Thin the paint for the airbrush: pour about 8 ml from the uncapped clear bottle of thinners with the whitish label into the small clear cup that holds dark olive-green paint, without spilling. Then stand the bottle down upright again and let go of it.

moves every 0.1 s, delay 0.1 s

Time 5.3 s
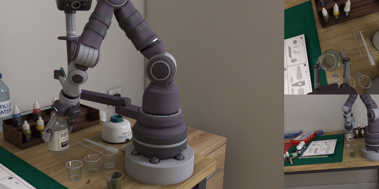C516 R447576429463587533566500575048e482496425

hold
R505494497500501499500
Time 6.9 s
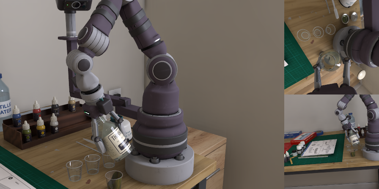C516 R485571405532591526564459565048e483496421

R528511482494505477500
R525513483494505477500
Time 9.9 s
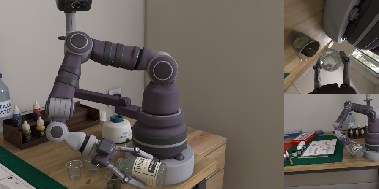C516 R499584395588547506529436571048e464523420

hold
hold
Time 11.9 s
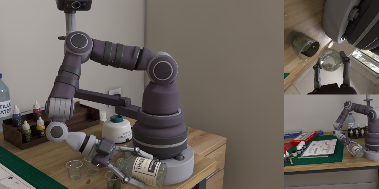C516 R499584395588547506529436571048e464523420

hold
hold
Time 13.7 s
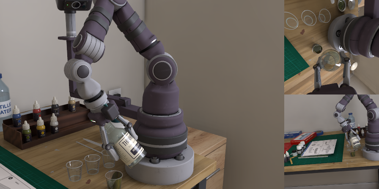C516 R487571403535590525563457565048e485495421

R467494521504495522500
R465496522504494522500
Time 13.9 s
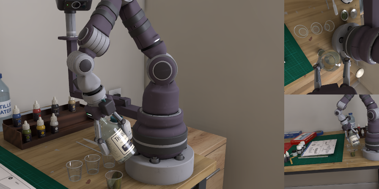C516 R481570406523593528567464565048e488493421

R463498524504494522500
R462500525504494523500
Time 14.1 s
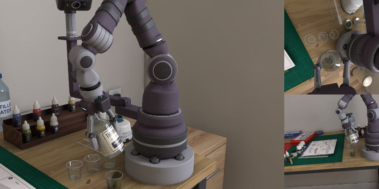C516 R475569410510595531568471567048e491491421

R461502527503494523500
R459504528503494523500
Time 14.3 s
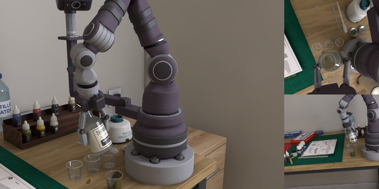C516 R469569414496594533569479569048e492491421

R457509529502494522500e488505508
R456518528502494520500
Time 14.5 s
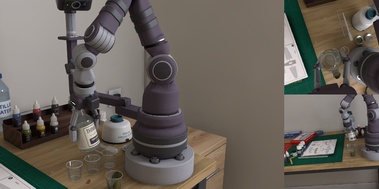C516 R462570419483593534569487571048e491491422

R458527527501495518500
R467533521501496513500
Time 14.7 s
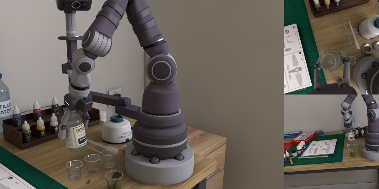C516 R455573424472590534568494573048e485494424

R478534514
R488530507
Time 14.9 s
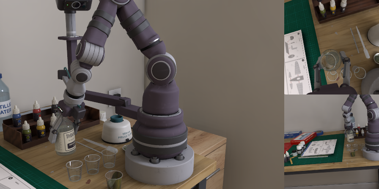C516 R449579427464587533567499574048e479498425

R494524503500499501500
R498516501
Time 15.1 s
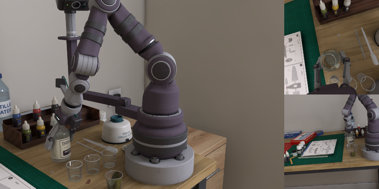C516 R447584428463587533567500575048e475502425

hold
hold
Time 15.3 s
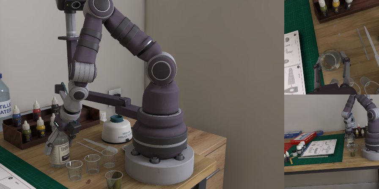C516 R447586429462586533566500575048e474503424

hold
hold
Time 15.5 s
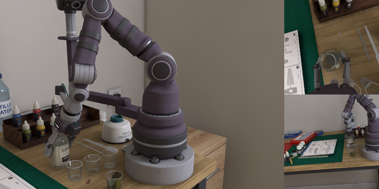C516 R447586429462586533566500575048e474503424

hold
hold
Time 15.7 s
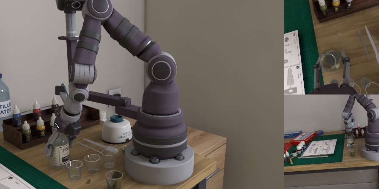C516 R447586429462586533566500575048e474503424

hold
hold
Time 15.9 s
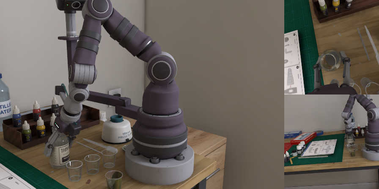C516 R447586429462586533566500575048e474503424

hold
hold
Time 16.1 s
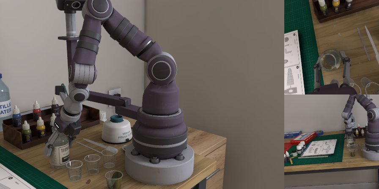C516 R447586429462586533566500575048e474503424

hold
hold
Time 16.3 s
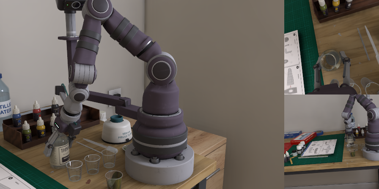C516 R447586429462586533566500575048e474503424

hold
hold
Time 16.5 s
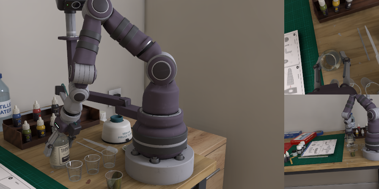C516 R447586429462586533566500575048e474503424

hold
hold
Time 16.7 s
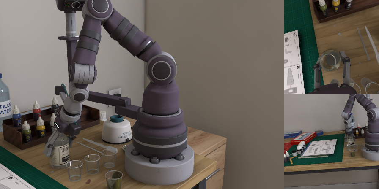C516 R447586429462586533566500575048e474503424

R501502500500500500524
hold
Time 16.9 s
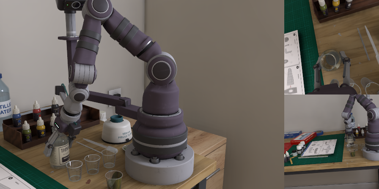C516 R447586429462586533566500575048e474503424

hold
R500500500
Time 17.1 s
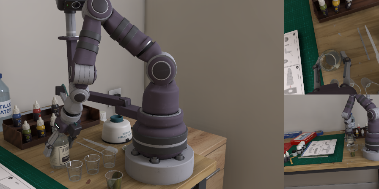C516 R447587429462586533566500575056e474504424

hold
hold
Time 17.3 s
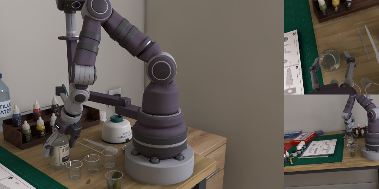C516 R447587429462586533566500575072e474503424

R500498500
R502492499
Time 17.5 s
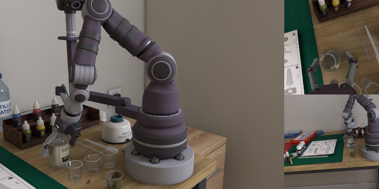C516 R447587429462586533566500575072e474503424

R504482498500500500511
R506469495
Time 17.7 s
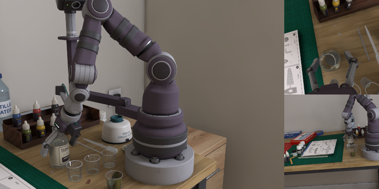C516 R447585429462586533566500575072e476501424

R507458493500500500512
R507450493
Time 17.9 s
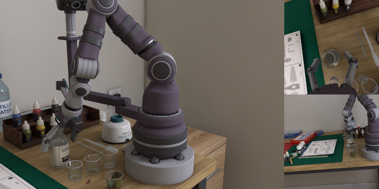C516 R448580428462586533566500575073e481496424

R507450494
R505457496
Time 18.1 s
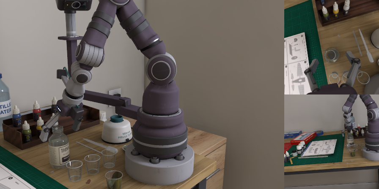C516 R449571426462586533566500575084e490491424

R504469498
R502482499
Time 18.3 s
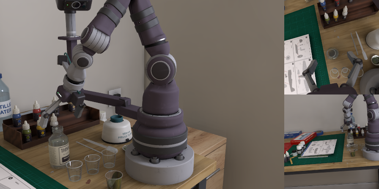C516 R450564426462586533566500575084e497489424

hold
hold
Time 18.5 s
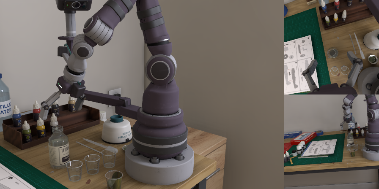C516 R451561426462586533566500575084e499489424

hold
hold
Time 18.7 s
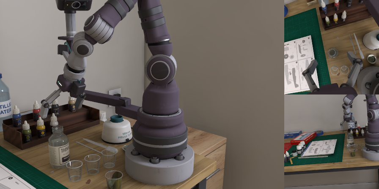C516 R451561426462586533566500575084e499489424

hold
hold
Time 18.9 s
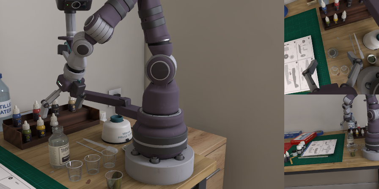C516 R451561426462586533566500575084e499489424

hold
hold
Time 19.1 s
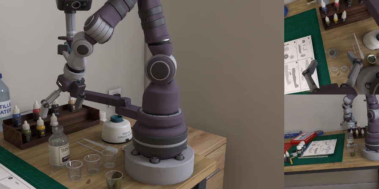C516 R451561426462586533566500575084e499489424

hold
hold
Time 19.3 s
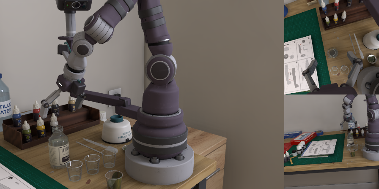C516 R451561426462586533566500575084e499489424

hold
hold
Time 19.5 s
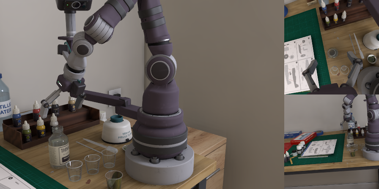C516 R451561426462586533566500575084e499489424

hold
hold
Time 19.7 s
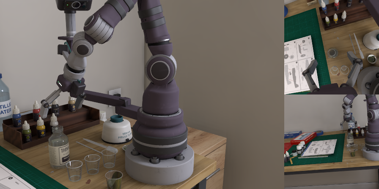C516 R451561426462586533566500575084e499489424

hold
hold
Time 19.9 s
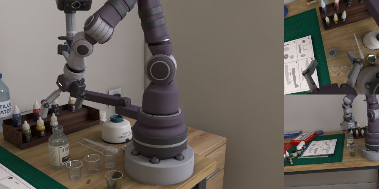C516 R451561426462586533566500575084e499489424

done
